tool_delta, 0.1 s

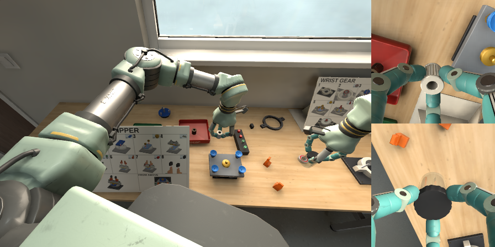R 471 483 263, -1 100 0, 74 0 67, 37, tips 0 -26 146, 23 12 146, -24 14 146. L 150 520 396, 0 100 0, 75 0 -66, 19, tips 0 16 147, 15 -9 146, -16 -9 146. Base. Head 21 49. Camera 1522, 0 75 66, 100 0 0

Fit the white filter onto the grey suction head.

R501500500500500500485t499524488i477485487m527482485 L465557498500500500485t500484492i481511488m520511488 B500500500
